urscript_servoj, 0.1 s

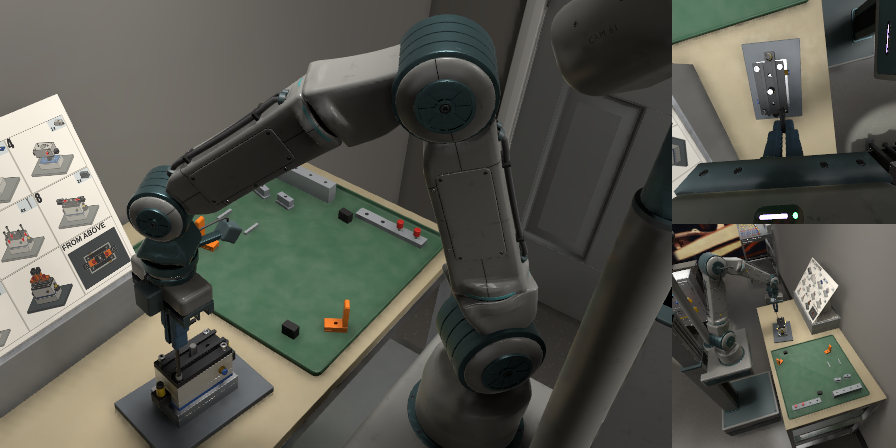R joints -47 13 -18 119 5 49 125, 410 210 191, 0 0 -100, -99 15 0, 4. Torso joints 506. Base. Camera -101 662 922, 41 -67 -62, -81 -58 8
servoj([-0.8213, 0.2350, -0.3143, 2.0712, 0.0904, 0.8475, 2.1807])
rq_move(245)
set_torso([0.506])
set_base([0.000, 0.000, 0.0000])

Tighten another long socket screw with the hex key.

servoj([-0.8097, 0.2355, -0.3097, 2.0699, 0.1006, 0.8499, 2.1493])
rq_move(255)
set_base([0.000, 0.000, -0.0002])
